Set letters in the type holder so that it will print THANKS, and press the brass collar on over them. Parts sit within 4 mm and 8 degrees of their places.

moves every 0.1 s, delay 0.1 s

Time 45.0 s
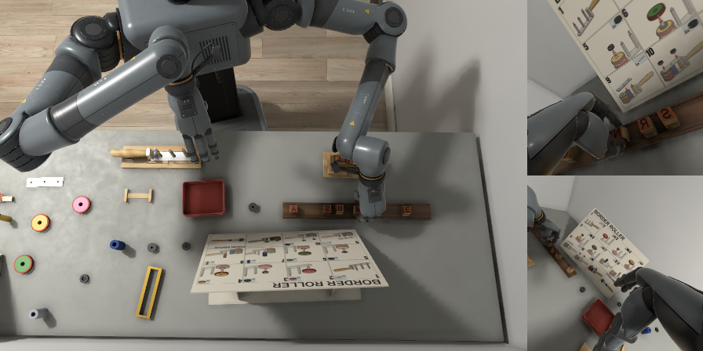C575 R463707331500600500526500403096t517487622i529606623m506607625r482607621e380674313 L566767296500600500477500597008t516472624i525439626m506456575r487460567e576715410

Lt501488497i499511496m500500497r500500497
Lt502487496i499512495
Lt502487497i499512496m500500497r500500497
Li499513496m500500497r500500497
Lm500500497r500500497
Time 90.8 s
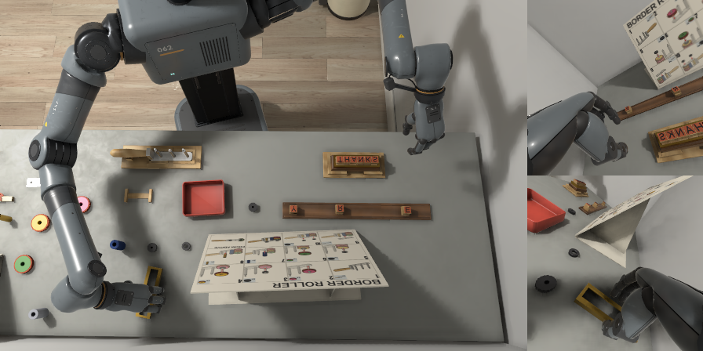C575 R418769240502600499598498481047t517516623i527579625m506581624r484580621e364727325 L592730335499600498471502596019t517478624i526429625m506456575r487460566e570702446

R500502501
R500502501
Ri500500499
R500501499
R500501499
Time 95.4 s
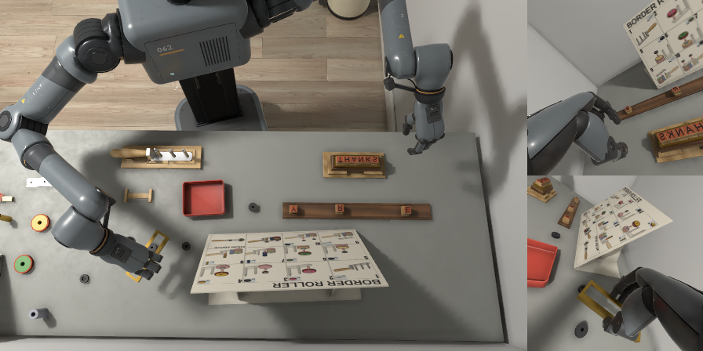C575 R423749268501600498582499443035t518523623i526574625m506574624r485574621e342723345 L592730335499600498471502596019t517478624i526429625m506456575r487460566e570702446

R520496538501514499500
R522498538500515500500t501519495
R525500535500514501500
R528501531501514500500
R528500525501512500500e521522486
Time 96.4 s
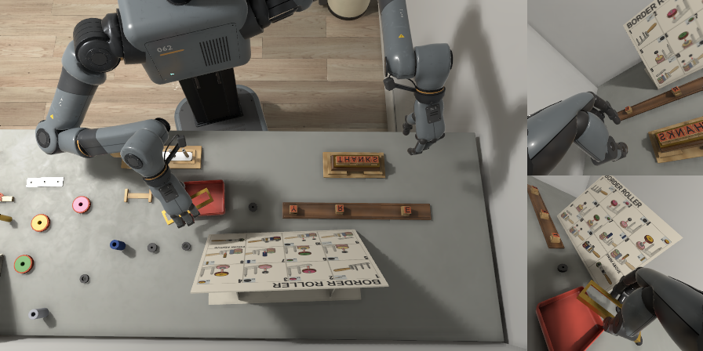C575 R450747297500600499547499411035t517523623i526574625m506574624r485574621e362743340 L592730335499600498471502596019t517478624i526429625m506456575r487460566e570702446

R523501506500507500500
R518501503500506500500
R513501502500504500500
R508500502500503500500
R504500501
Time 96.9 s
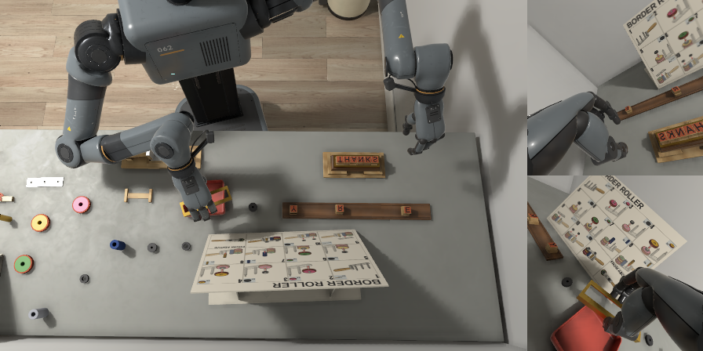C575 R460748300500600498536498407035t517523623i526574625m506574624r485574621e372745334 L592730335499600498471502596019t517478624i526429625m506456575r487460566e570702446

hold
R500500500
hold
hold
B501500505
B505500518
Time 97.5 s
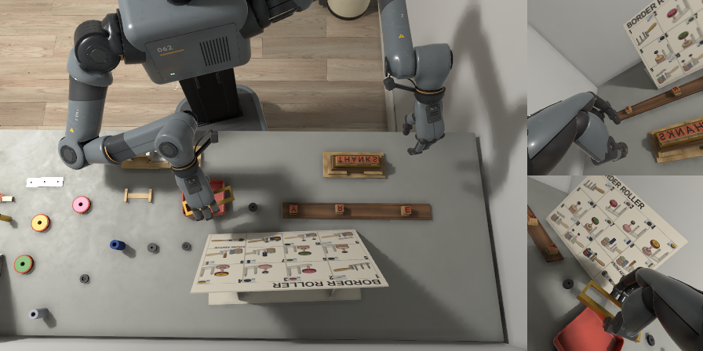C575 R461748300500600498535498406035t517523623i526574625m506574624r485574621e373745333 L592730336499600498470502595019t517478624i526429625m506456575r487460566e570702447

B509500536
R502500499 L501501500 B513501553
L502501501 B515501563
B516501567
R500499501 L500500502 B516501565
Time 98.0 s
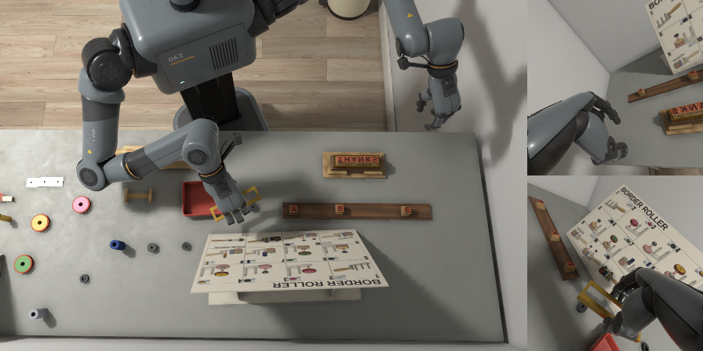C575 R485748298500600498552499415035t517523623i526574625m506574624r485574621e392745315 L607730358499600498453502588019t517478624i526429625m506456575r487460566e564703463

B515501560
B513501549
L500499499 B509500533
B504500515
R497499500 L498499498
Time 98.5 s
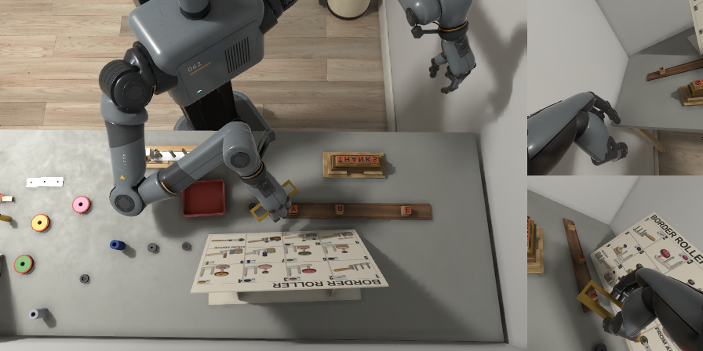C575 R505748300500600499565499424035t517523623i526574625m506574624r485574621e410745302 L617731378499600498440502580019t517478624i526429625m506456575r487460566e558703475

R497499500
hold
hold
hold
hold
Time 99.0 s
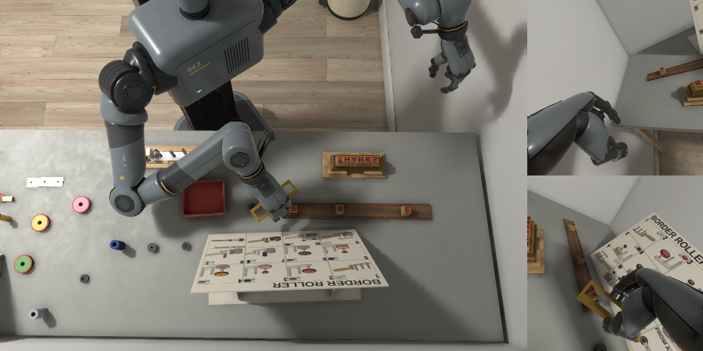C575 R504748300501600499565498424035t517523623i526574625m506574624r485574621e410745302 L616730378500600498440502580019t517478624i526429625m506456575r487460566e558702475

hold
Re497494495
Re492478484
Re487463475
Re487456474
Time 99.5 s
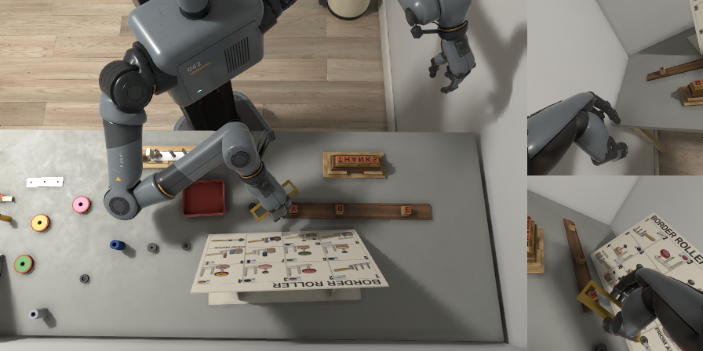C575 R504748300501600498565498424035t517523623i526574625m506574624r485574621e407736296 L616730378500600498440502580019t517478624i526429625m506456575r487460566e558702475

Re489454477
Re491453481
Re492452484
Re495454488
Rt501519495m500494499r500498500e498455491
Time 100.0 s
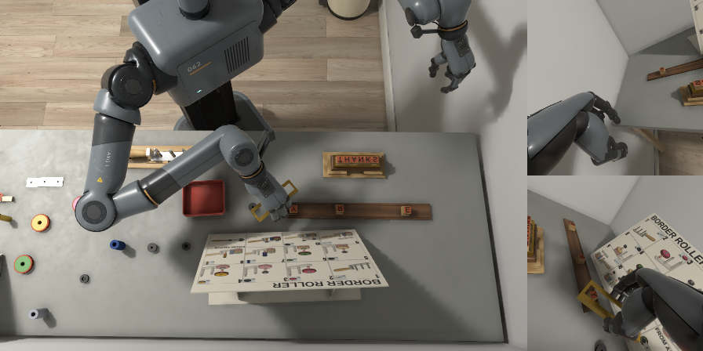C575 R504748300501600498565498424035t517523623i526574625m506574624r485574621e403712286 L616730378500600498440502580019t517478624i526429625m506456575r487460566e558702475

Re500457494
Re500467496
Le500502500
hold
hold
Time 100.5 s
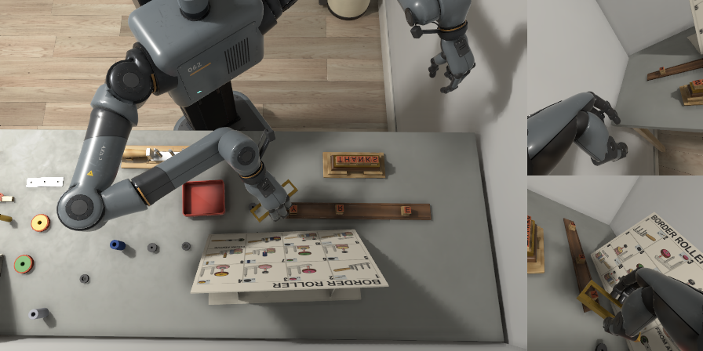C575 R505748300501600498565498424035t517523623i526574625m506575625r485574621e403698285 L616730378500600498440502580019t517478624i526429625m506456575r487460566e558702475

hold
hold
R502499501
R504499503500501500500
R508499505500503500500
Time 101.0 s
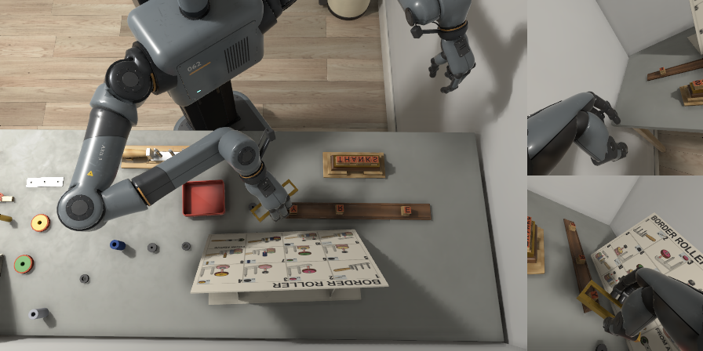C575 R505748300501600499565498424035t517523623i526574625m506575625r485574621e403698284 L616730378500600498440502580019t517478624i526429625m506456575r487460566e558702475

R512499507500504500500
R517499509500506500500
R521498511500507500500
R524498513500507500500
R526498515500508501500
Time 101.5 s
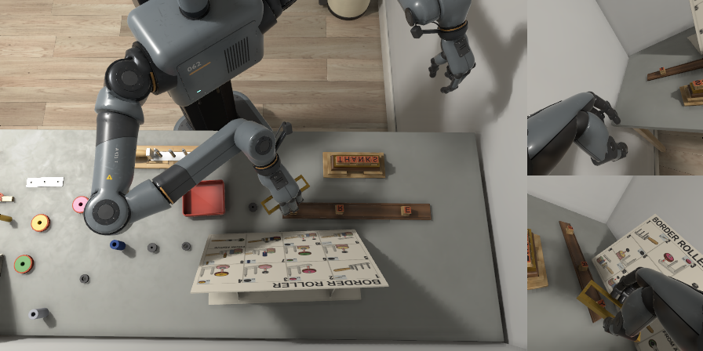C575 R513747305501600499557499418035t517523623i526574625m506575625r485574621e415701283 L616730378500600498440502580019t517478624i526429625m506456575r487460566e558702475

R528498516499509500500
R530498516499509500500
R532498517500510500500e549499511
R533497518500510500500e548489513
R533497519500510500500e547481516
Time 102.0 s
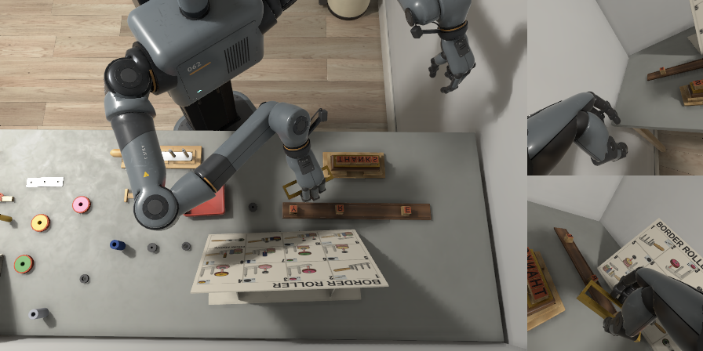C575 R531747314499600498540499408035t517523623i526574625m506575625r485574621e445702287 L616730378500600498440502580019t517478624i526429625m506456575r487460566e558703475

R533497519500510500500t503519495m500494498r500498500e545476519
R533499518500511500500e543472522
R532500517500511500500e540471526
R532501516500510500500e536478528
R532501516500509500500e534491530
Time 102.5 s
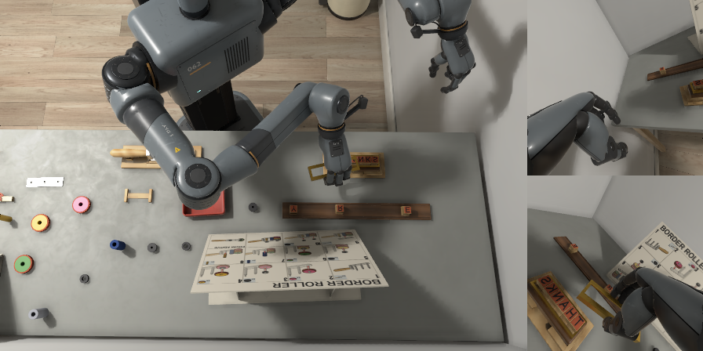C575 R547746323498600499523499403035t518523623i526574625m506574624r485574621e464691297 L616730378500600498440502580019t517478624i526429625m506456575r487460566e558702475

R530502515500509500500e530491531
R528503513500508499500e527490531
R523506512500507499500
R519508511500507499500
R514511508500506500500
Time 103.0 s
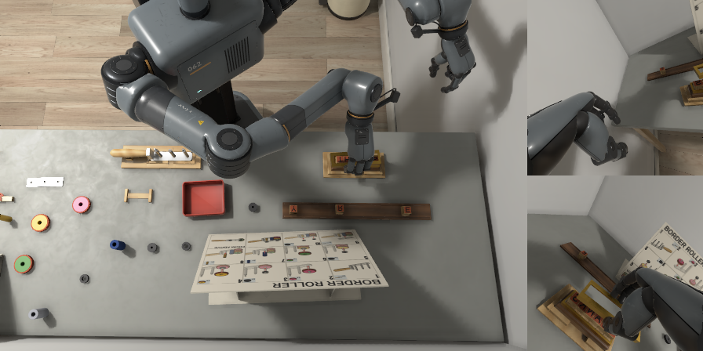C575 R563750331497600499506499400035t518523623i526574625m506574624r485574621e482688316 L616730378500600498440502580019t517478624i526429625m506456575r487460566e558703475

R510511504500504500500
R505509502500503499500
R501507501
hold
hold
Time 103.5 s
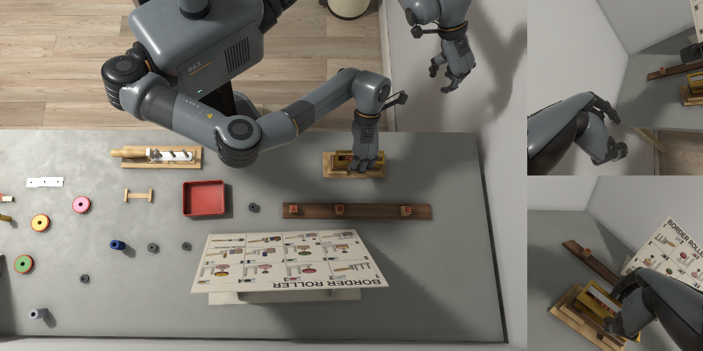C575 R565754332498600499501499400035t518523623i526574625m506574624r485574621e484691320 L616730378500600498440502580019t517478624i526429625m506456575r487460566e558703475

hold
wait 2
R499501499500500501500
R499502499
R498504500
R498505501
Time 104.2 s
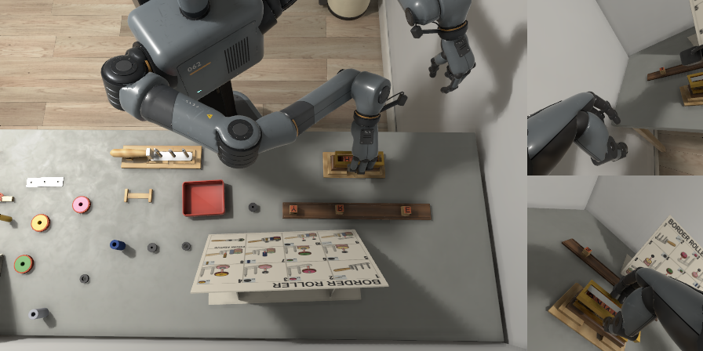C575 R565755332497600499501499400035t518523623i526574625m506574624r485574621e484692320 L616730378500600498440502580019t517478624i526429625m506456575r487460566e558703475

R499505500
R500505500e501496502
R500505500e502492504
R500503500t501519495i500489498r500497500e502494503
R500502500e501497502 Le500501500
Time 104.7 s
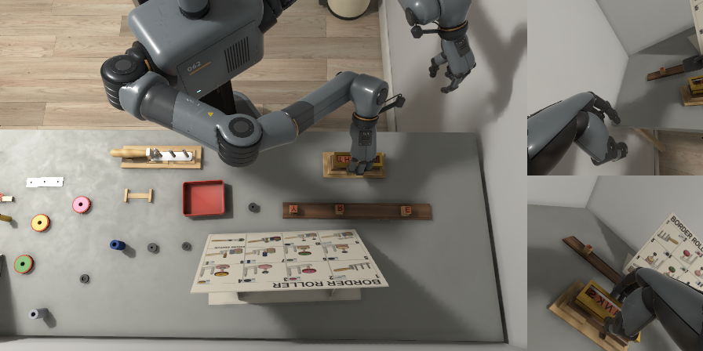C575 R565758332497600499501499400035t518523623i526574625m506574624r485574621e485690321 L616730378500600498440502580019t517478624i526429625m506456575r487460566e558702475

hold
hold
hold
hold
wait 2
R499500500500499501500
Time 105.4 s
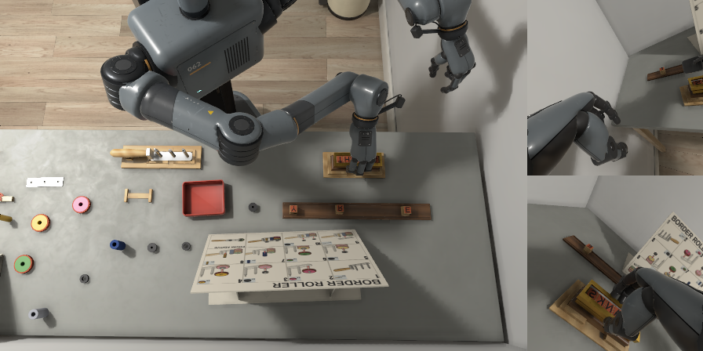C575 R565758332497600499501499400035t517523623i526574625m506574624r485574622e485690321 L616730378500600498440502580019t517478624i526429625m506456575r487460566e558702475

R499500501500499502500
R499501501
hold
R500501499
R500501499
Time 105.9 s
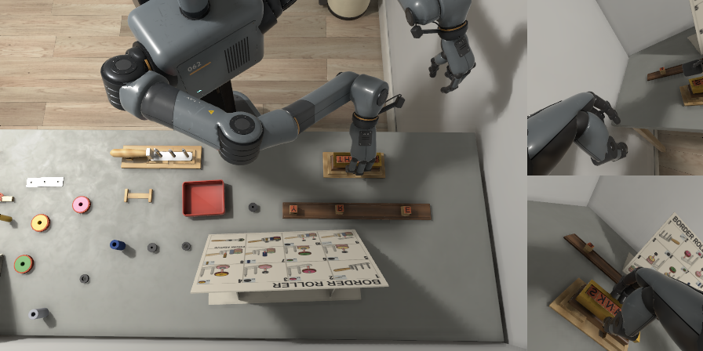C575 R565759332495600499502499400035t517523623i526574625m506574624r485574622e485690321 L616730378500600498440502580019t517478624i526429625m506456575r487460566e558702475

R500501500
R500501500
R500501500
R499501500
R499502500
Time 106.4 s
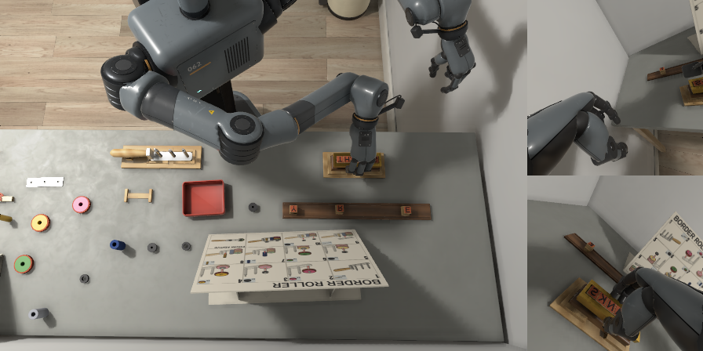C575 R565760332495600499502499400035t517523623i526574625m506574624r485574622e485691321 L616730378500600498440502580019t517478624i526429625m506456575r487460566e558702475

R500502499i500489498r500496499
R500502500
R500502500
R500502500
R499502500
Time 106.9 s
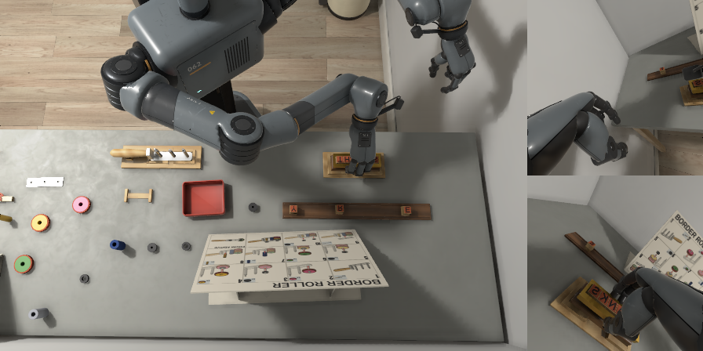C575 R565761332495600499502499400035t517523623i526574625m506574624r485573621e485691322 L616730378500600498440502580019t517478624i526429625m506456575r487460566e558702475

R499501500
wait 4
R499500500t501523493i500487497m500493498r499497500
R499503500t502528491i499484496m500492497r500497499
R500506500r500496499
R500507500t502530490i499482496m500490497r500496499
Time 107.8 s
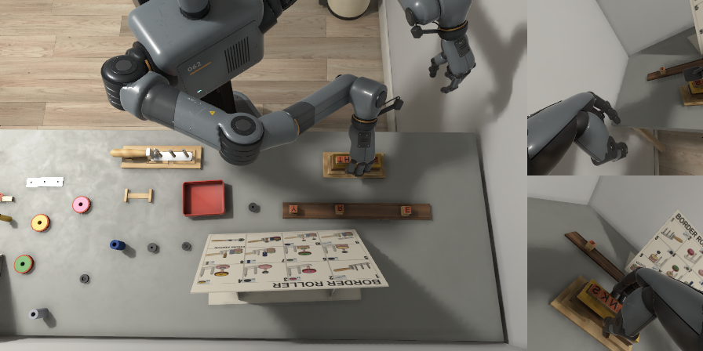C575 R565762332495600499502499400034t517523623i526574624m506574624r485573621e485692322 L616730378500600498440502580019t517478624i526429625m506456575r487460566e558702475

R499507500m500490498r499497500
R499508500
R499509500
R499510500t503530490i499483496r500496499
hold
R499510500
hold
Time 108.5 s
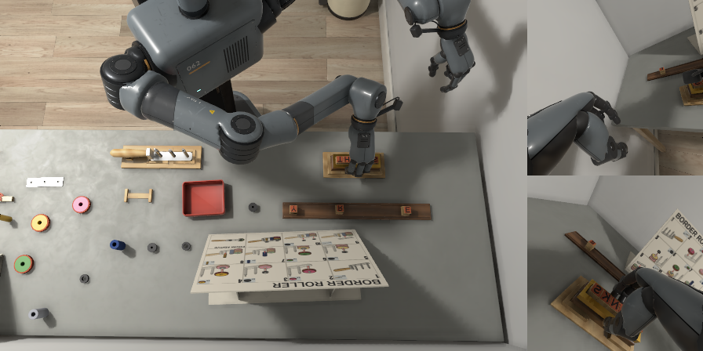C575 R565762332496600498502498400034t517523623i526573624m506573624r485573621e485693322 L616730378500600497440502580019t517478624i526429625m506456575r487460566e558702475

R499511500
hold
R499510500
hold
R499511500
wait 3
R499510500
hold
hold
R500505499
R499508500
hold
hold
R499507500
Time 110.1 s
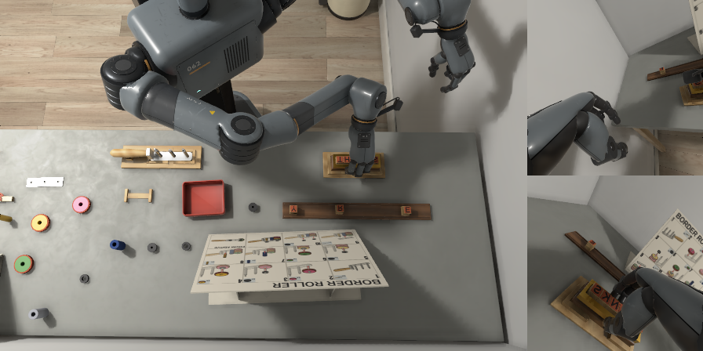C575 R565762332496600499502499400034t517523623i526573624m506573624r485573621e485693322 L616730378500600498440502580019t517478624i526429625m506456575r487460566e558702475

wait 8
R499505501
R499503501
R499501500
R499500500
R499499500
R499498500
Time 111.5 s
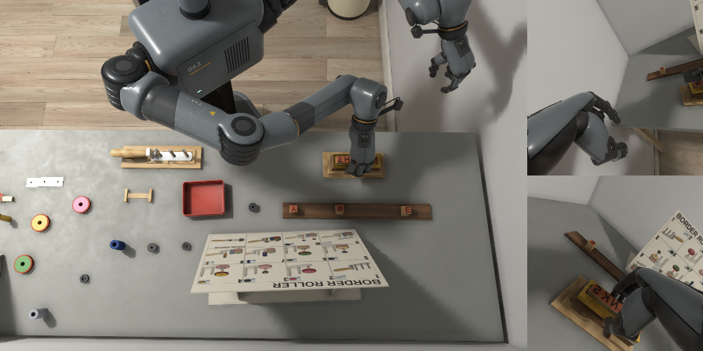C575 R565762332495600499502499400034t517523623i526574624m506574624r485573621e485693322 L616730378500600498440502580019t517478624i526429625m506456575r487460566e558702475

R499497501
R499496501
hold
R499497500
hold
hold
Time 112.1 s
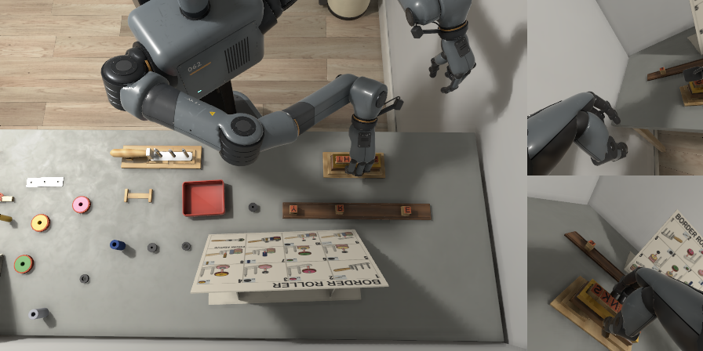C575 R565761332495600499502499400034t517523623i526574624m506574625r485572621e485692321 L616730378500600498440502580019t517478624i526429625m506456575r487460566e558702475

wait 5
R499500500
hold
R499501500
R499502500
R499502500
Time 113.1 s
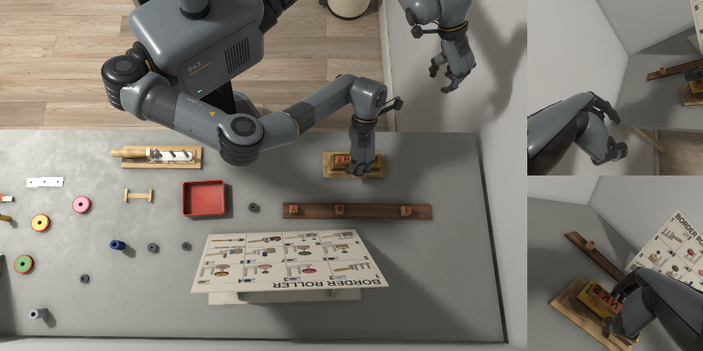C575 R565762332495600499502499400034t517523623i526574624m506574625r485572621e485692321 L616730378500600498440502580019t517478624i526429625m506456575r487460566e558702475

hold
R499501500
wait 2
Rt502523493i499486497m500492498r500498500
R499501500501500500500t500508498i500495499m500497499r500499500
Rt500499500i500501500m500501500r500501500
Rt500499500
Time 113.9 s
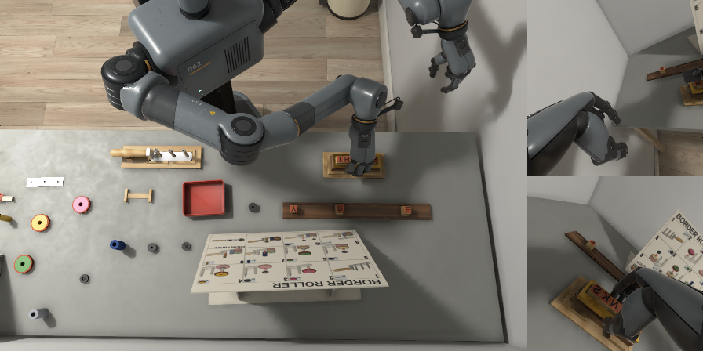C575 R565762332495600499502499400035t517522623i526574624m506574625r485572621e485693322 L616730378500600498440502580019t517478624i526429625m506456575r487460566e558702475

R499501500t500499500i500502500m500502500r500502500
Rt500499500i500502500m500503500r500503500
Rt500493500i501506500m500506500r499506500
Rt500486500i501511500m500510500r499512500
Rm500509500
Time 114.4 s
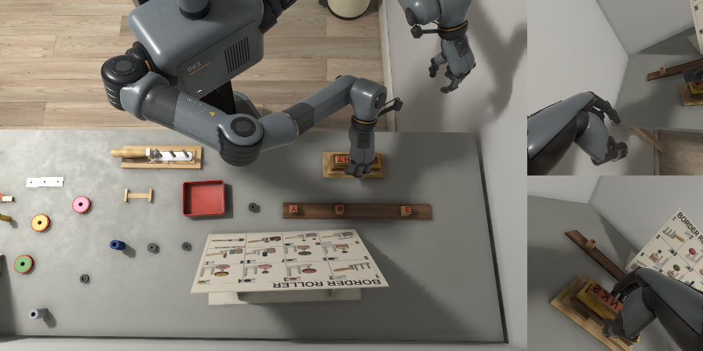C575 R565762332495600500502500400046t517517624i526579624m506579625r485577621e485693321 L616730378500600498440502580019t517478624i526429625m506456575r487460566e558702475

Rt499493500i500505500m500505500
hold
hold
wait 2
R500497500500499500500t500499500i500501500m500502500r500502500
R500493500500498500500t500498500
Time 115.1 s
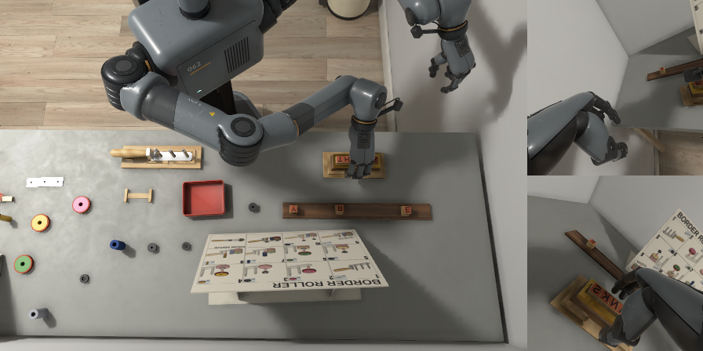C575 R565762332495600500502500400063t516507624i527586624m506586625r484586621e485693321 L616730378500600498440502580019t517478624i526429625m506456575r487460566e558702475

R499486500500497499500t500498500i500502500m500503500r500503500
R497480500500496499500t500498500i500502500
R494475499500494499500t500497500i500503500m500502500r500502500
R490472498501493500500m500502500r500502500e489481484
R485471498501492500500t500497500i500503500m500503500r500503500e484479480
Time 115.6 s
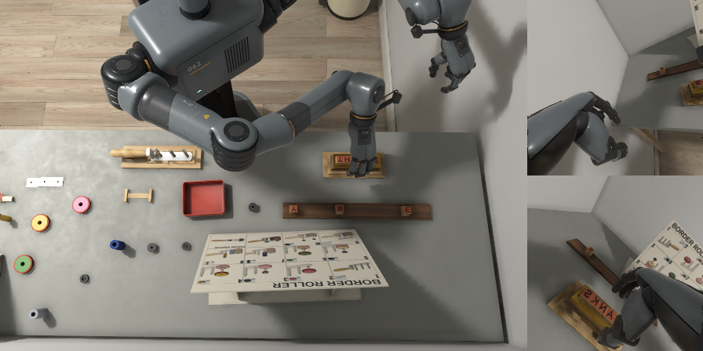C575 R562751331496600500512500401070t516504624i527590625m506590625r484590621e481686315 L616730378500600498440502580019t517478624i526429625m506456575r487460566e558702475

R480472498501491499500e481479478
R476474498500491499500t500497500i500503500m500503500r500503500e477483476
R473476498500491499500e475485476
R470480498501491500500t501497500i500502500m500502500r500502500e473486477
R469482497501491500500i500502500m500502500r500502500e472489478
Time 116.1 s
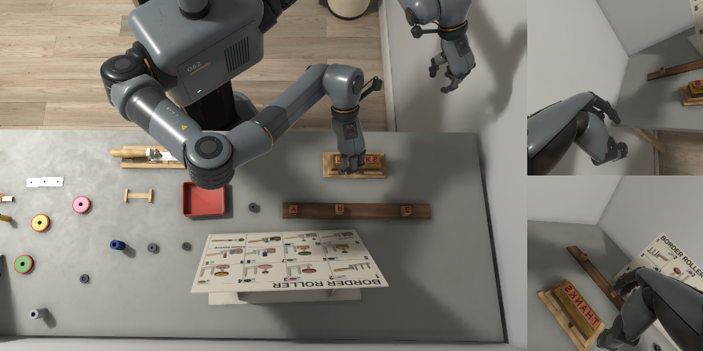C575 R549737330499600500528500404077t516500624i528593625m506593625r483594621e468676303 L616730378500600498440502580019t517478624i526429625m506456575r487460566e558702475

R469487497501492500500e472492480
R470490497501493500500
R474493498500494500500
R479494499500495500500
R485496500500496500500
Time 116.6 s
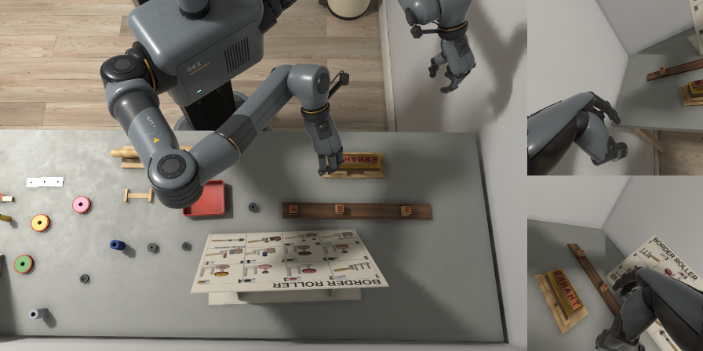C575 R536732329500600500540500408080t517499624i528595625m506595625r483595621e457674295 L616730378500600498440502580019t517478624i526429625m506456575r487460566e558702475

R491498500
R496499500
hold
hold
hold
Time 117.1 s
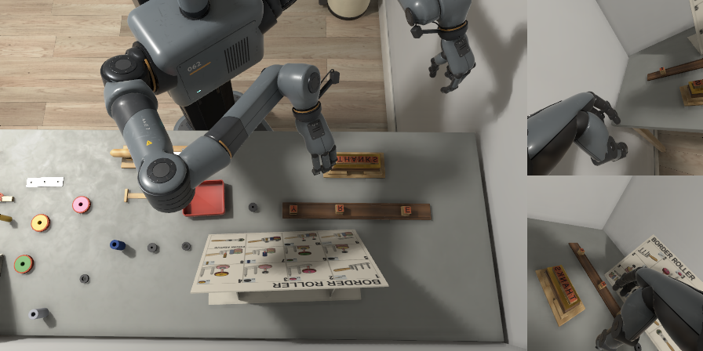C575 R532731329500600500542500409080t517499624i528595625m506595625r483595621e452673293 L616730378500600498440502580019t517478624i526429625m506456575r487460566e558702475

hold
hold
hold
hold
hold
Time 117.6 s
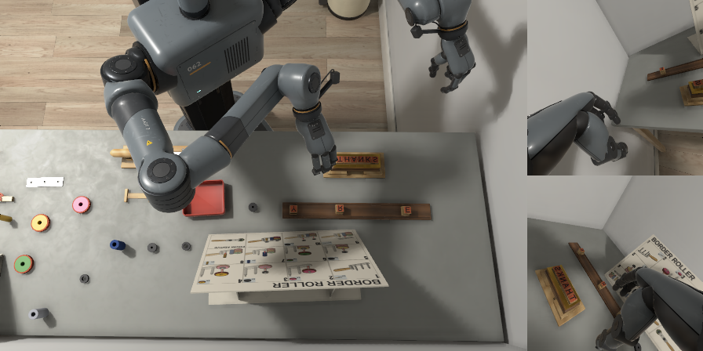C575 R532731329500600500542500409080t517499624i528595625m506595625r483595621e453673293 L616730378500600498440502580019t517478624i526429625m506456575r487460566e558702475

done
